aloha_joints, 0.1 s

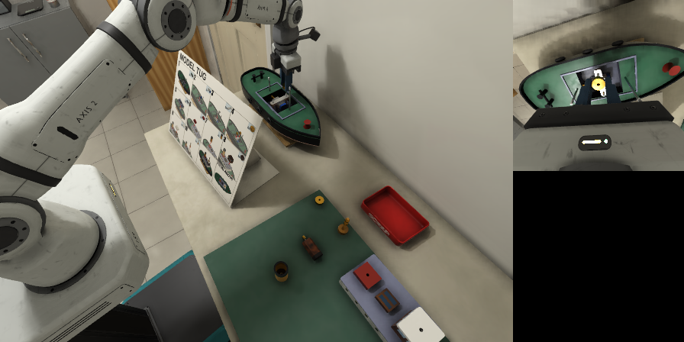R joints -12 67 50 0 63 -151, 773 157 136, 0 0 -100, -28 -96 0, 24. Torso joints 604. Base. Camera 307 -386 675, 28 50 -82, 79 -60 -10
[-0.216, 1.174, 0.866, 0.005, 1.104, -2.643, 0.22, 0.604, 0.000, 0.000, 0.000]

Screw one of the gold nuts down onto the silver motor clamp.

[-0.216, 1.185, 0.869, 0.004, 1.088, -2.641, 0.13, 0.604, 0.000, 0.000, 0.000]
